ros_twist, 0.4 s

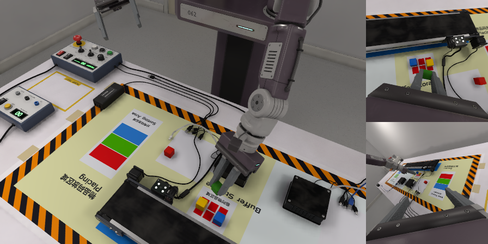R 374 -263 1015, 50 68 -53, 64 -71 -29, 110. L 622 243 816, 41 -16 -90, -39 -92 -2, 24. Camera 992 347 1456, -59 -35 -73, -52 85 1

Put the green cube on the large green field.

right_twist: {linear: {x: 0.000, y: -0.001, z: 0.000}, angular: {x: 0.00, y: 0.00, z: 0.00}}
right_gripper: {position: 0.110}
left_twist: {linear: {x: -0.004, y: -0.239, z: 0.007}, angular: {x: 0.04, y: 0.02, z: -0.25}}
left_gripper: {position: 0.000}
